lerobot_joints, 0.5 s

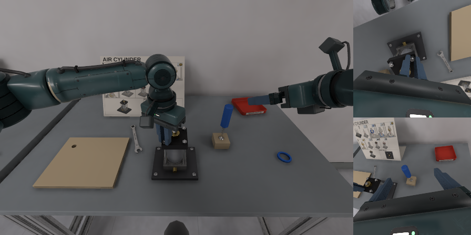R joints 100 80 -86 130 69 -53 -141, 484 -257 280, 77 28 -57, 34 -94 0, 110. L joints 94 21 -88 96 94 -92 44, 440 35 160, 0 0 -100, 52 86 0, 12. Torso joints 355. Base. Head 0 38. Camera 116 0 496, 79 0 -62, 0 -100 0
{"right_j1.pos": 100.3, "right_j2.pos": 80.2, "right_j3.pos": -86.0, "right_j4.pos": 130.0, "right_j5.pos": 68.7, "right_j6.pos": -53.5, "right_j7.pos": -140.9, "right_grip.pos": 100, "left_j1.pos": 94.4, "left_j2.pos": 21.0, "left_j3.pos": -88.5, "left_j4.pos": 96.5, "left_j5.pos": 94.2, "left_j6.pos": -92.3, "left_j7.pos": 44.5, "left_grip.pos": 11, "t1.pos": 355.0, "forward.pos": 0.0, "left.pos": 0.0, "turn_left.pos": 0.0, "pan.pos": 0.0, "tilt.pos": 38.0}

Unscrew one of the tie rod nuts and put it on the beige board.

{"right_j1.pos": 100.3, "right_j2.pos": 80.2, "right_j3.pos": -86.0, "right_j4.pos": 130.1, "right_j5.pos": 68.7, "right_j6.pos": -53.4, "right_j7.pos": -140.9, "right_grip.pos": 100, "left_j1.pos": 95.8, "left_j2.pos": 21.0, "left_j3.pos": -90.3, "left_j4.pos": 96.6, "left_j5.pos": 95.4, "left_j6.pos": -91.1, "left_j7.pos": 114.5, "left_grip.pos": 0, "t1.pos": 355.4, "forward.pos": 0.0, "left.pos": 0.0, "turn_left.pos": 0.0, "pan.pos": 0.1, "tilt.pos": 37.9}
